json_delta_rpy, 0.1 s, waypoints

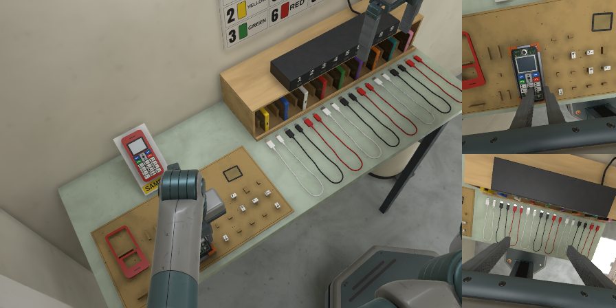R 514 -93 275, 0 0 -100, 0 -100 0, 128. L 473 478 45, 0 0 -100, -9 -100 0, 22. Base. Camera 155 559 904, 46 -27 -85, -60 -80 -7

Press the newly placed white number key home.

{"right": {"position": {"x": -0.1, "y": -0.1, "z": 0.2}, "rotation": {"roll": 0.1, "pitch": -0.1, "yaw": 0.0}}, "left": {"position": {"x": 0.8, "y": -13.3, "z": -5.5}, "rotation": {"roll": 0.2, "pitch": -0.1, "yaw": -0.9}}, "base": {"forward": -0.1, "left": 0.0, "turn_left": 0.0}}
